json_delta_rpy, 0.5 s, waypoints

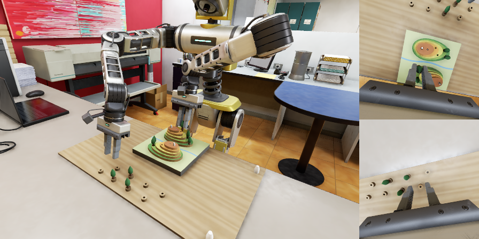R 548 -84 91, 19 -1 -98, 0 -100 1, 32. L 313 52 156, 21 0 -98, 0 -100 0, 15. Base. Camera 894 417 496, -76 -50 -43, -56 82 4

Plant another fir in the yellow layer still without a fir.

{"right": {"position": {"x": 28.4, "y": 36.4, "z": -12.0}, "rotation": {"roll": 0.4, "pitch": -0.3, "yaw": 0.3}}, "left": {"position": {"x": -45.7, "y": -28.9, "z": -44.0}, "rotation": {"roll": 0.0, "pitch": 0.3, "yaw": -0.9}, "grip": 0.07}, "base": {"forward": -0.3, "left": 0.0, "turn_left": 0.0}}
